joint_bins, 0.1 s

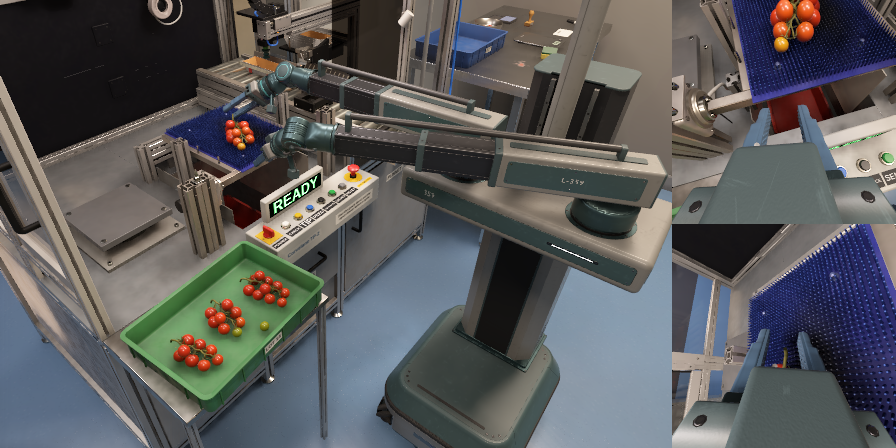R joints 88 100 100 37 -44 12, 182 -938 256, 45 -70 -56, -69 12 -71, 34. L joints -66 144 176 34 -53 -47, 304 -665 231, -16 -73 -66, -98 21 0, 33. Torso joints 645. Camera 1085 240 935, -61 -49 -62, -63 77 0

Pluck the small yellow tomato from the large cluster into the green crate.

131 132 132 138 114 126 108 129 135 135 138 121 114 106 128
